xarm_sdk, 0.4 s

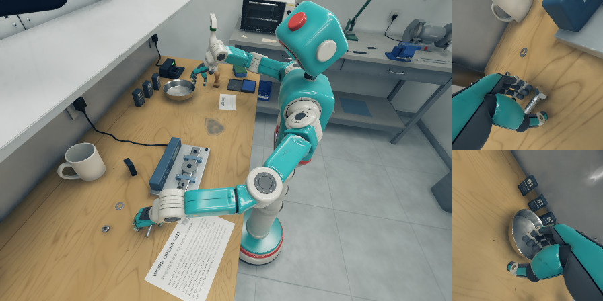R 425 -180 1080, 0 0 -100, 100 0 0, 34, tips 10 9 82, 14 53 83, 3 53 83, -8 54 80, -18 55 72. L 406 413 991, 0 0 -100, -100 -1 0, 34, tips 10 -9 82, 14 -53 83, 3 -53 83, -8 -54 80, -19 -55 72. Camera 201 623 1550, 7 -68 -73, -98 -17 6
right.set_servo_cartesian([424.8, -180.2, 1079.7, -179.9, 0.1, 90.0])
right.set_gripper_position(458)
right.move_thumb(10.1, 8.7, 82.3)
right.move_index(13.9, 52.8, 82.9)
right.move_middle(2.7, 52.8, 82.6)
right.move_ring(-8.2, 53.5, 80.3)
right.move_little(-17.7, 54.9, 72.1)
left.set_servo_cartesian([406.1, 413.1, 991.4, -179.7, 0.1, -89.5])
left.set_gripper_position(455)
left.move_thumb(10.1, -9.1, 81.9)
left.move_index(13.9, -52.9, 82.7)
left.move_middle(2.7, -52.9, 82.6)
left.move_ring(-8.2, -53.6, 80.2)
left.move_little(-18.6, -54.9, 72.1)

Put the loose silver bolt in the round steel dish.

right.set_servo_cartesian([424.9, -180.3, 1079.6, -179.9, 0.1, 90.0])
right.move_thumb(10.0, 8.2, 81.8)
right.move_index(13.8, 52.9, 82.9)
right.move_middle(2.7, 52.7, 83.0)
right.move_ring(-8.2, 52.7, 80.3)
left.set_servo_cartesian([406.2, 413.1, 989.1, -179.8, 0.1, -89.5])
left.set_gripper_position(324)
left.move_thumb(10.1, -14.1, 81.9)
left.move_index(13.8, -47.9, 82.7)
left.move_middle(2.7, -47.9, 82.5)
left.move_ring(-8.2, -48.6, 80.2)
left.move_little(-18.6, -49.9, 72.1)
